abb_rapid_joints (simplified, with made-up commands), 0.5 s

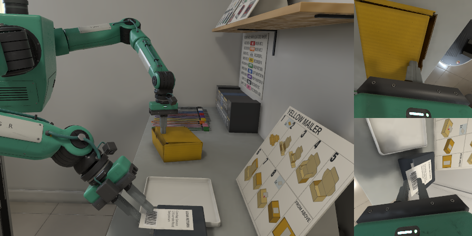R joints 99 118 -129 130 26 -37 -31, 374 -565 89, 68 -19 -71, 68 -19 71, 22. L joints 102 12 -124 95 101 -59 -14, 553 10 91, 1 0 -100, -100 0 -1, 0. Torso joints 653. Base. Camera 277 -1143 457, 27 93 -25, 96 -27 3
T_ROB_R: MoveAbsJ [98.9,117.9,-128.9,129.5,25.8,-36.7,-31.1], v10, fine, tool0;
T_ROB_R: g_MoveTo 22.3;
T_ROB_L: MoveAbsJ [102.4,11.7,-123.5,94.8,100.6,-58.6,-13.5], v10, fine, tool0;
T_ROB_L: g_MoveTo 0.0;
Set_torso [653.0];
Set_base [0.0,0.0,0.0];

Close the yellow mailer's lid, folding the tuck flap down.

T_ROB_R: MoveAbsJ [96.4,116.7,-119.8,130.2,35.4,-39.6,-36.0], v80, fine, tool0;
T_ROB_R: g_MoveTo 12.3;
T_ROB_L: MoveAbsJ [101.2,11.8,-123.7,94.1,100.3,-58.2,-14.1], v10, fine, tool0;
Set_torso [650.8];
Set_base [0.1,-0.1,0.0];
